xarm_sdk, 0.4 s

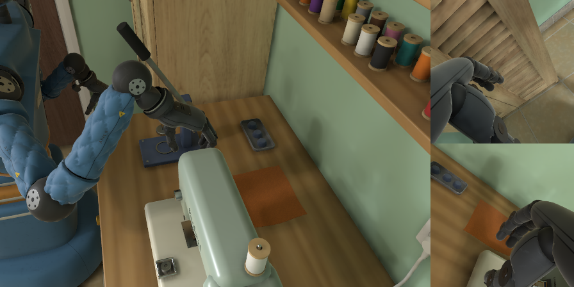R 559 -486 951, 0 0 -100, 100 -9 0, 46, tips 17 16 124, 26 78 125, 6 78 125, -15 79 121. L 361 92 635, -20 0 -98, -98 0 20, 96, tips 17 13 122, 29 -106 123, 6 -107 125, -18 -107 121. Camera 424 -1078 1524, 23 69 -68, 96 -28 4
right.set_servo_cartesian([558.8, -486.3, 950.6, 179.8, 0.1, 85.1])
right.set_gripper_position(408)
right.move_thumb(17.1, 15.7, 123.8)
right.move_index(26.4, 78.3, 124.6)
right.move_middle(5.6, 78.2, 124.6)
right.move_ring(-15.4, 78.6, 121.2)
left.set_servo_cartesian([360.5, 91.6, 635.4, 168.5, 0.0, -90.0])
left.set_gripper_position(850)
left.move_thumb(16.9, 12.6, 122.0)
left.move_index(29.1, -106.0, 123.5)
left.move_middle(5.6, -106.9, 124.6)
left.move_ring(-18.0, -107.0, 121.0)

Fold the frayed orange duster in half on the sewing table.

right.set_servo_cartesian([558.9, -486.4, 950.4, 179.9, 0.1, 85.1])
right.set_gripper_position(411)
right.move_thumb(16.9, 16.1, 123.8)
right.move_index(26.0, 78.4, 124.5)
right.move_middle(5.6, 78.4, 124.7)
right.move_ring(-15.8, 78.4, 121.2)
left.set_servo_cartesian([360.1, 91.2, 586.3, 165.8, 0.1, -90.0])
